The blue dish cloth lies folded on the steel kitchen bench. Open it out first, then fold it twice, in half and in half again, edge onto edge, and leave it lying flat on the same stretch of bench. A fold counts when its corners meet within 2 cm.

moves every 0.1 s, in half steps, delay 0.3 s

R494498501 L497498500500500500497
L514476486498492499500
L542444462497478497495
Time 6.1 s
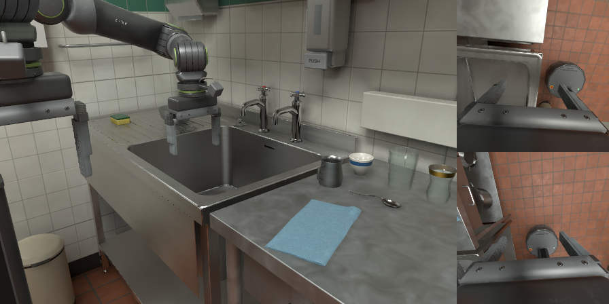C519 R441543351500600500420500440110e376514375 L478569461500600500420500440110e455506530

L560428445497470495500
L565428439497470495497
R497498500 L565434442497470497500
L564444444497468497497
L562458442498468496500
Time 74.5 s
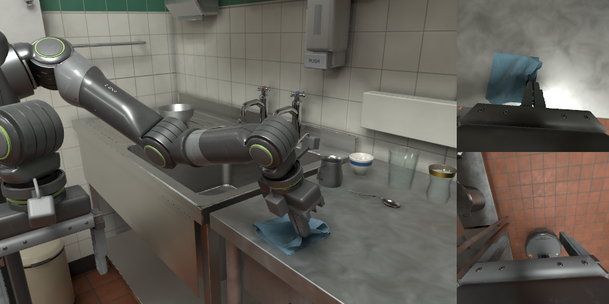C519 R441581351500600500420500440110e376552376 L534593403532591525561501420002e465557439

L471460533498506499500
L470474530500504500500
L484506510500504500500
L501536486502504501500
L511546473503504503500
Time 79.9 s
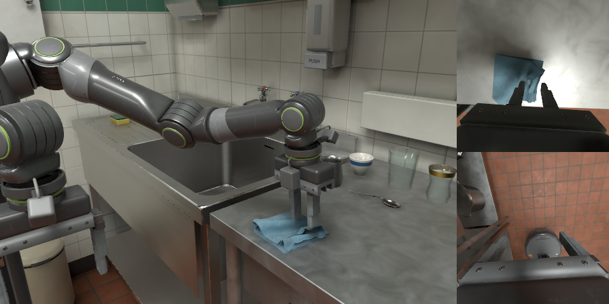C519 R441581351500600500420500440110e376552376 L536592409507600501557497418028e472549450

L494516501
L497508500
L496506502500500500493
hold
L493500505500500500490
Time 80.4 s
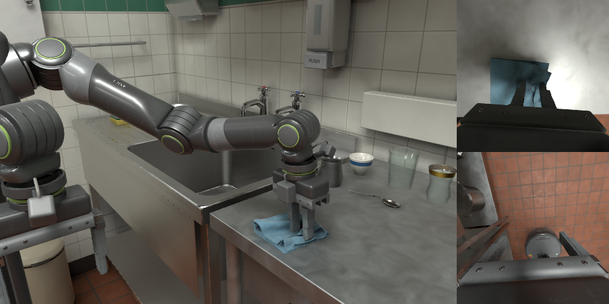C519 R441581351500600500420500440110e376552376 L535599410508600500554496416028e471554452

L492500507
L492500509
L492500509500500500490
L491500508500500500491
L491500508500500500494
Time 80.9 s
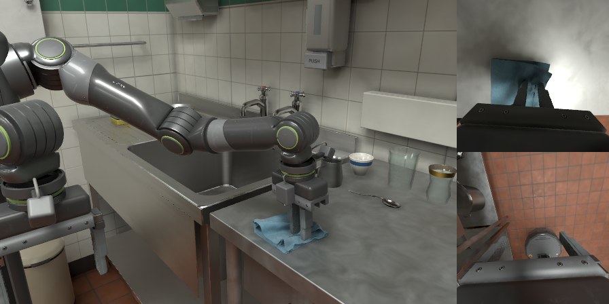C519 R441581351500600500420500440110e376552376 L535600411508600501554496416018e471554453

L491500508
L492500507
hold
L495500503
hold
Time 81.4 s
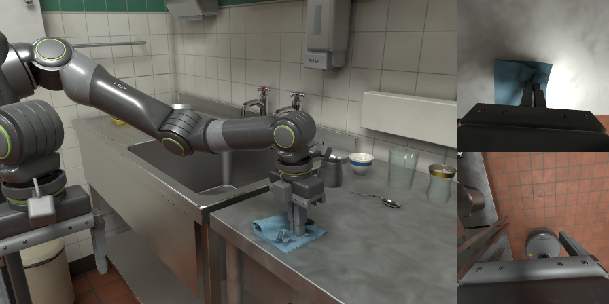C519 R441581351500600500420500440110e376552376 L533600413508600500554496416004e470556456

hold
L497490500
L498482499503500500500
L501476496
L501474493502500501500
L498480496
hold
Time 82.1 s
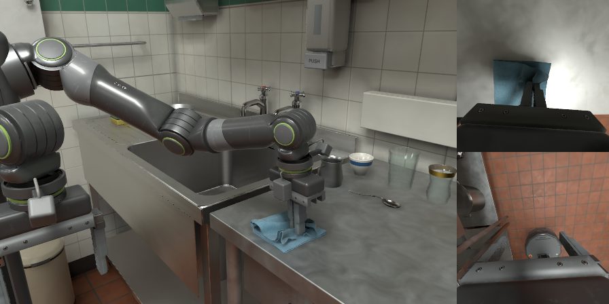C519 R441581351500600500420500440110e376552376 L534598413508600501554497416003e471555455

hold
hold
hold
L497496500
L498498499
hold
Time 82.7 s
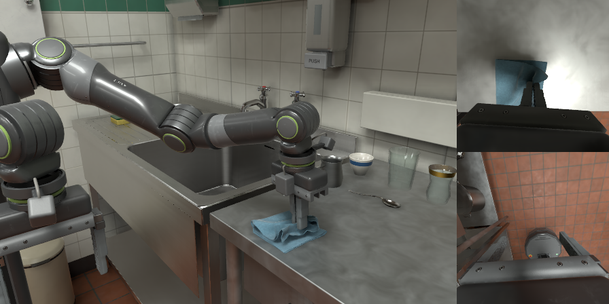C519 R441581351500600500420500440110e376552376 L534595412507600502554498416003e471553454

hold
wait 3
L488506508506498502500
L484516513509498505500
L488520511
L493516505
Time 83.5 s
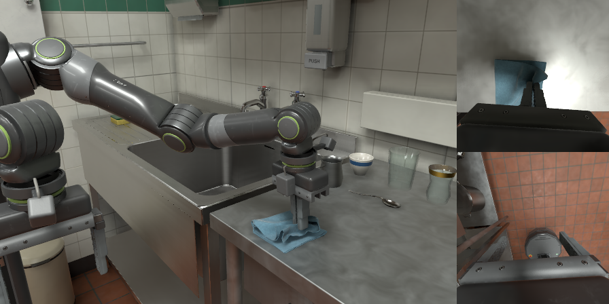C519 R441581351500600500420500440110e376552376 L535595411507600502554498416003e471553453

L495510503
L496504502500500500510
hold
hold
L497500500
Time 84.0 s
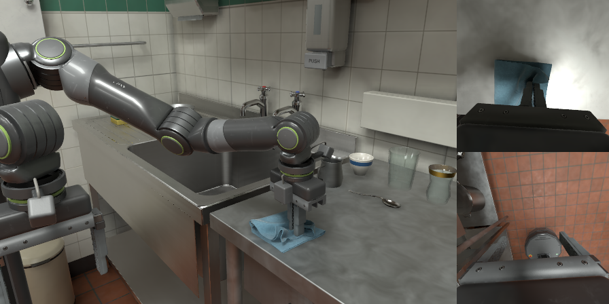C519 R441581351500600500420500440110e376552376 L533600413505600506555502416003e470554453

hold
hold
L497500500500498500513
L498500496
L501500493500500500511
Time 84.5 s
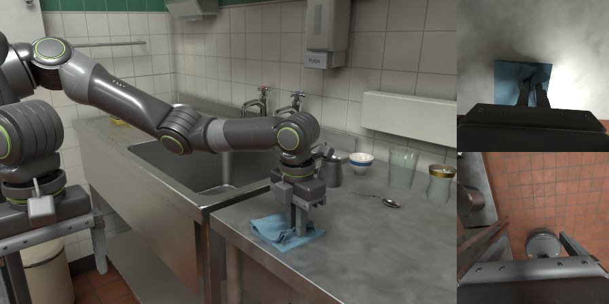C519 R441581351500600500420500440110e376552376 L533600413504600506555503416013e471554452

L503500490
L503500490500500500509
L503500490
L502500491
L499500492
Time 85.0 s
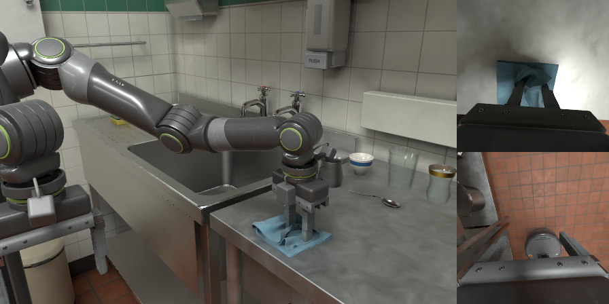C519 R441581351500600500420500440110e376552376 L534600412504600506555503417037e471552450

L501500493
L498500496
L496498499501500498503
L496488502501500498503
L495476503498500499490
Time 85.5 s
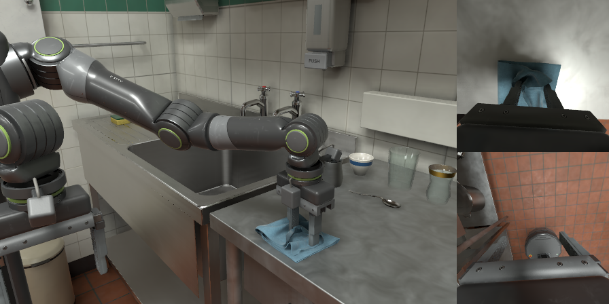C519 R441581351500600500420500440110e376552376 L536600409504600506555502417046e471548445

L492456507493500497490
L490446512489502494484
L491462511
L493484505497500497500
hold
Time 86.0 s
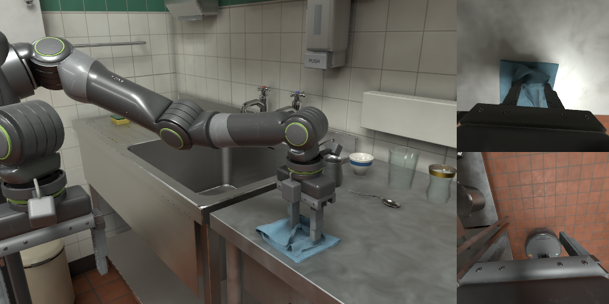C519 R441581350500600500420500440110e376552376 L536595409506600504555500417049e472549448

hold
hold
hold
hold
hold
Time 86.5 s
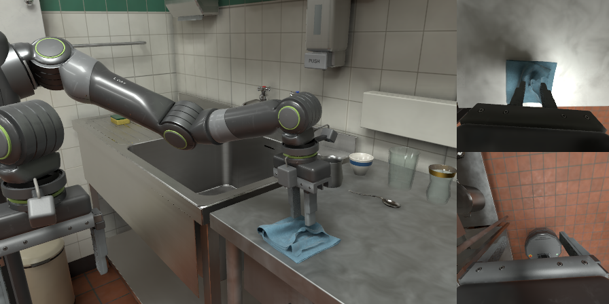C519 R441581351500600500420500440110e376552376 L535591410508600500554496416030e472551452

L490516497503498503494
L487532494506498505500
L488530496
L493518499
L496510502
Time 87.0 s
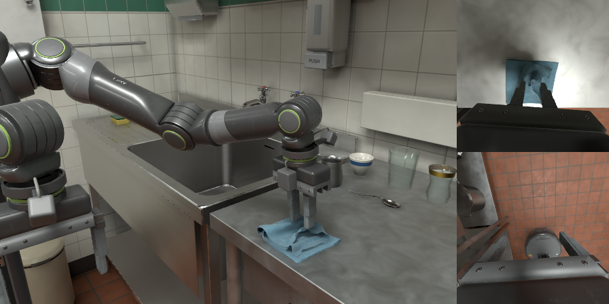C519 R441581351500600500420500440110e376552376 L534593410506600502555498417030e472551452

L496504502501498498488
hold
L493498502500500500494
L495498503500500500494
L495498503500500500495
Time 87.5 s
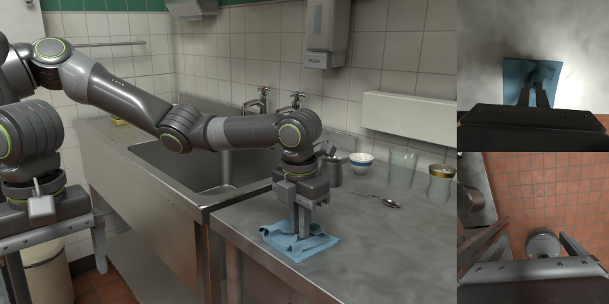C519 R441581351500600500420500440110e376552376 L534598409506600504556500417012e471552449

L495496503
hold
hold
hold
hold
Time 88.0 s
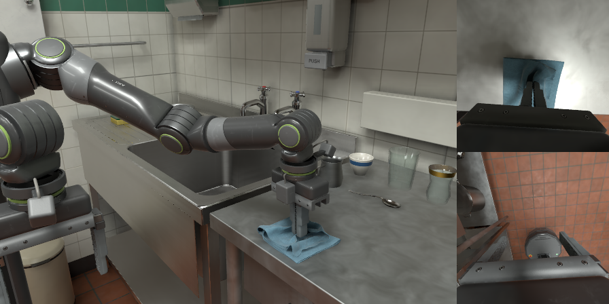C519 R441581351500600500420500440110e376552376 L534598409506600504556500417003e471552450

hold
L499490494
L504482488
L509482479
L513488474
L507492482
hold
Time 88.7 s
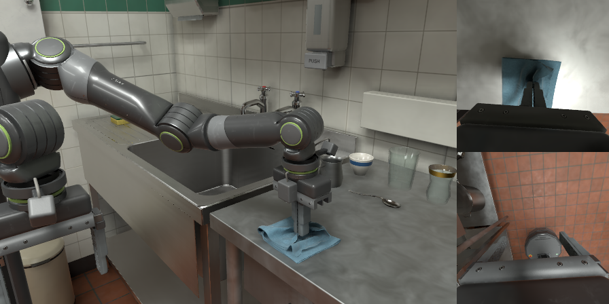C519 R441581351500600500420500440110e376552376 L535596408506600504556500417002e471550448

hold
hold
hold
hold
L492496504
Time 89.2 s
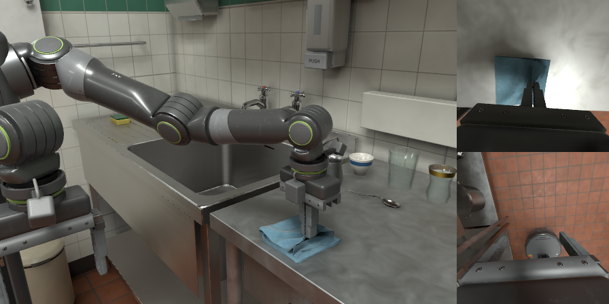C519 R441581351500600500420500440110e376552376 L537595404506600504556500417002e471544442

hold
hold
hold
L502498491494500498500
L510500482488502496500
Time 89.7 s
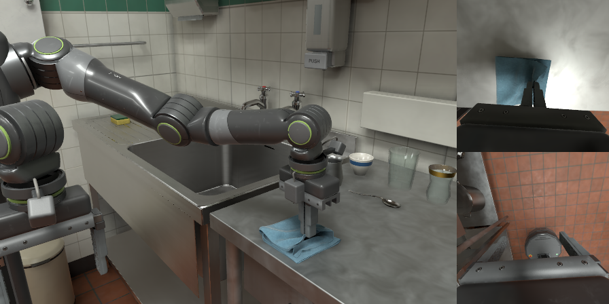C519 R441581351500600500420500440110e376552376 L537595405506600504556500417002e471545442

L505502484493502492500
L499504494503500490516
hold
hold
hold
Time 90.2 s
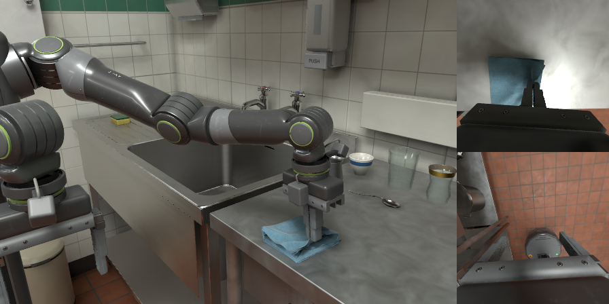C519 R441581351500600500420500440110e376552376 L539596401510600500555495417002e471544441

hold
hold
hold
L493486502
L492476504500502500497
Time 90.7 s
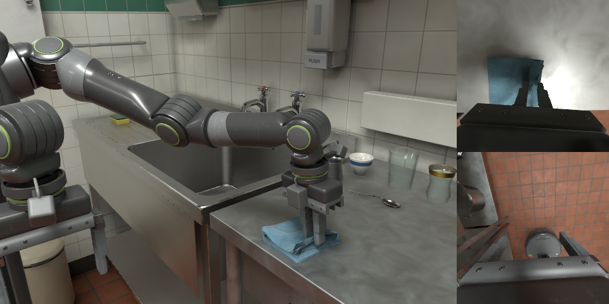C519 R441581351500600500420500440110e376552376 L539597401511599501555495417018e471545441

L486474511500516500500
L474478523502536501491
L460480540503562505500
L452482546504578508500
L465490533503556505500
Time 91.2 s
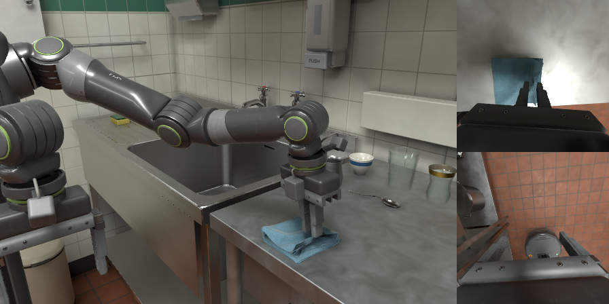C519 R441581351500600500420500440110e376552376 L538593403511599500547495412009e471546443

hold
hold
hold
hold
hold
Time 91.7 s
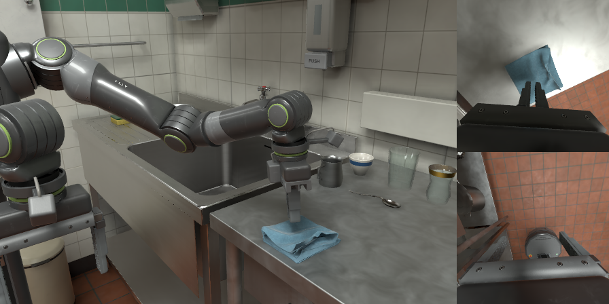C519 R441581351500600500420500440110e376552376 L531590410507600499506498400009e471554456

L497496503
hold
hold
hold
L493512499498492499500
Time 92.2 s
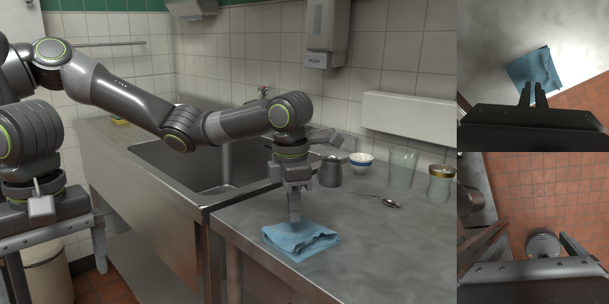C519 R441581351500600500420500440110e376552376 L531590410507600499507498400009e471554455

L490526500498484499500
L490530500500486500500
L491526498500490500500
L493522499
L496518499
L497512500
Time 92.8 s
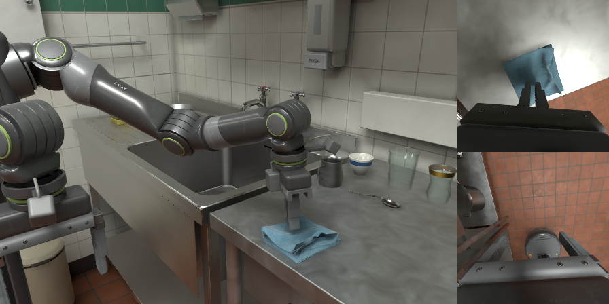C519 R441581351500600500420500440110e376552376 L530595410508600499515498401009e470556456

L496508502500500500512
L497502500
L497498497500500500525
L498500493
L499498489500500500538
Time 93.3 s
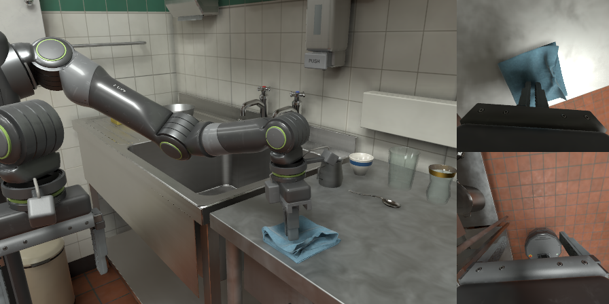C519 R441581351500600500420500440110e376552376 L530600409507600499517498401009e469558455

L499498486
L499500486498500499525
L497500487
L497500487500500500513
L500500484
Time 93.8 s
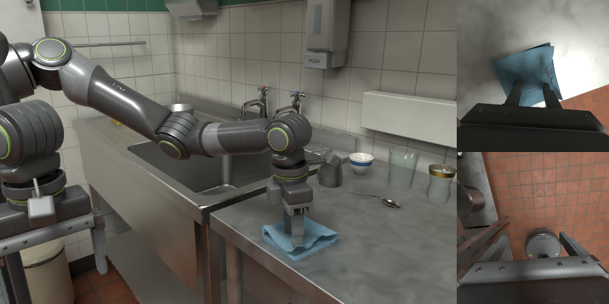C519 R441581351500600500420500440110e376552376 L530600407507600499517498401046e469557452

L500500484500500500514
L499500486
L497500487
L499500486
L499500486500500500504
